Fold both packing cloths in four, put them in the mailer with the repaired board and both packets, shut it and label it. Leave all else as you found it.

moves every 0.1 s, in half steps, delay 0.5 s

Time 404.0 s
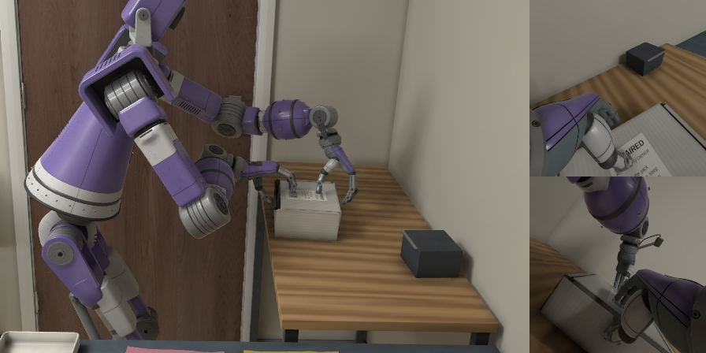C519 R523661688558581507581442511051t515513624i521580625m504579625r487580622e477645606 L560659686467589469406471517060t515491624i521416625m504416625r487415622e484621734

R508500500
R508500500
hold
R506500500 Li500502500
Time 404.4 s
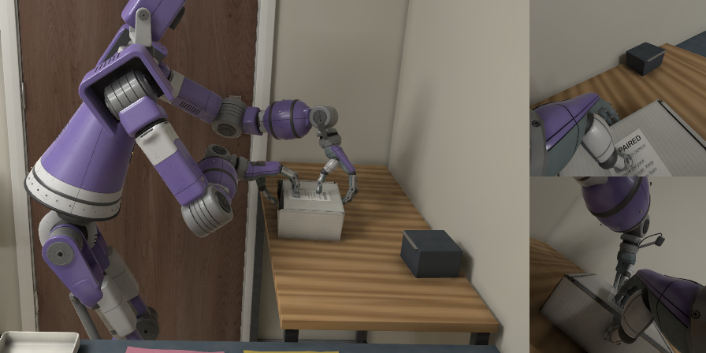C519 R526661688558581507581442511051t515513624i521580625m504579625r487580622e478643606 L560659686467589469406471517060t515491624i521416625m504416625r487415622e484620734

R508500500t499504500
R510502497 Li499503500m500502500
R508502498 Li499504500
R508500498t499506499 Lm501503500
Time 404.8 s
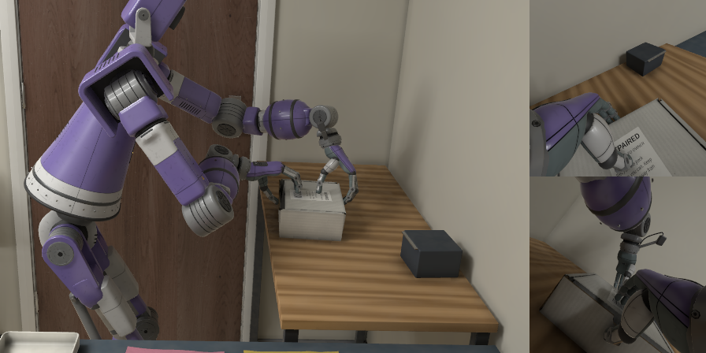C519 R527661688557582507581442511052t515513625i521580625m504579625r487580622e478643606 L560659686467589469406471516062t515491624i521414625m504415625r487415622e484620734

R510500497t499507499 Li500505500
R510502497
Rt499509500 Li500506500m500504500
R506500498
